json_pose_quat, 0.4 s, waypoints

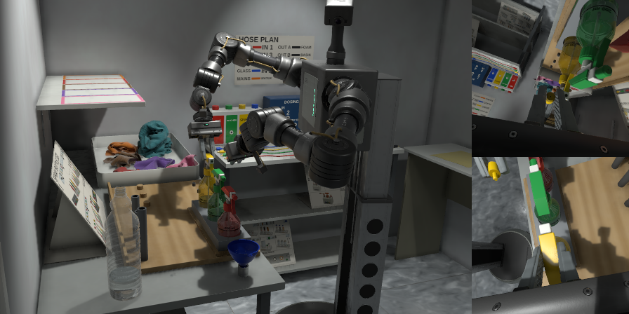R 493 81 238, -14 48 -87, 96 26 -1, 21. L 407 199 260, 20 -77 -60, 94 33 -12, 13. Base. Camera 511 1618 695, -7 -96 -29, -100 7 2
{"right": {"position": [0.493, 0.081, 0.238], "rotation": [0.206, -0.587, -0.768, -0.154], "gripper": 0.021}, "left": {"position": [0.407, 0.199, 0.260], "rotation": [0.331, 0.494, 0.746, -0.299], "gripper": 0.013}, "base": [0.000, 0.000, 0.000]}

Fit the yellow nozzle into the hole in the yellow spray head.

{"right": {"gripper": 0.000}, "left": {"position": [0.456, 0.170, 0.257], "rotation": [0.309, 0.555, 0.735, -0.238], "gripper": 0.000}}
